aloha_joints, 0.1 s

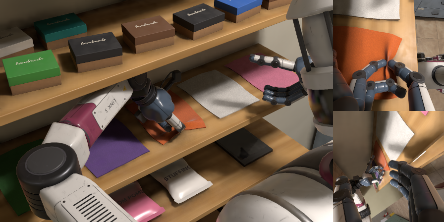R joints 148 100 41 129 97 42 -12, 493 -316 1093, 65 54 -53, -41 -34 -85, 85, tips 0 -93 135, 23 10 147, 0 10 147, -23 10 147. L joints 90 13 94 72 108 65 -129, 582 -99 1017, -5 -57 -82, -100 6 3, 1, tips 0 7 144, 23 -101 130, 0 -12 146, -23 22 98. Torso joints 232. Camera -128 432 1728, 66 -46 -60, -58 -82 -1
[1.570, 0.229, 1.645, 1.259, 1.888, 1.130, -2.243, 0.01, 0.000, 0.007, 0.144, 0.023, -0.101, 0.130, 0.000, -0.012, 0.146, -0.023, 0.022, 0.098, 2.575, 1.749, 0.720, 2.243, 1.690, 0.731, -0.209, 0.68, 0.000, -0.093, 0.135, 0.023, 0.010, 0.147, 0.000, 0.010, 0.147, -0.023, 0.010, 0.147, 0.232]

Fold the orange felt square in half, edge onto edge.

[1.568, 0.229, 1.644, 1.259, 1.888, 1.129, -2.243, 0.00, 0.000, -0.001, 0.139, 0.023, -0.101, 0.130, 0.000, 0.002, 0.140, -0.023, 0.022, 0.097, 2.574, 1.748, 0.719, 2.243, 1.690, 0.730, -0.210, 0.68, 0.000, -0.094, 0.134, 0.023, 0.010, 0.147, 0.000, 0.010, 0.147, -0.023, 0.010, 0.147, 0.232]
